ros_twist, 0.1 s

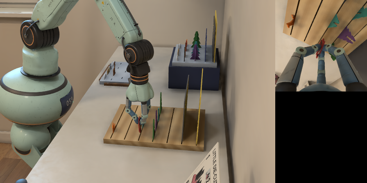R 433 -265 81, 0 0 -100, 100 -1 0, 0, tips 0 -9 146, 5 4 146, -5 4 145. Base. Camera 629 -1349 712, -17 89 -43, 98 17 -3

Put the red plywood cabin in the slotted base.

twist: {linear: {x: -0.033, y: 0.053, z: 0.079}, angular: {x: 0.00, y: 0.00, z: 0.00}}
gripper: {position: 0.028}
thumb: {thumb_x: 0.000, thumb_y: 0.000, thumb_z: 0.000}
index: {index_x: 0.000, index_y: 0.000, index_z: 0.000}
middle: {middle_x: 0.000, middle_y: 0.000, middle_z: 0.000}
cmd_vel: {linear: {x: 0.000, y: 0.000}, angular: {z: 0.00}}
